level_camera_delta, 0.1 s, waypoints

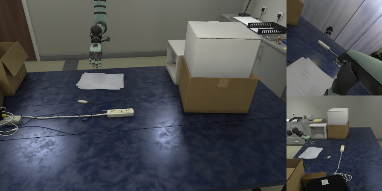R -280 651 1372, 3 97 -23, 9 -23 -97, 96, tips 16 -8 124, 26 102 125, 5 105 126, -16 104 122, -39 99 105. Base. Camera 1019, 1 55 84, 100 -2 0

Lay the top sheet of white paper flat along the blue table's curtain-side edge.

R501540509504503500500t499496499i500503499m500502500r500502500l499504498 B500500500
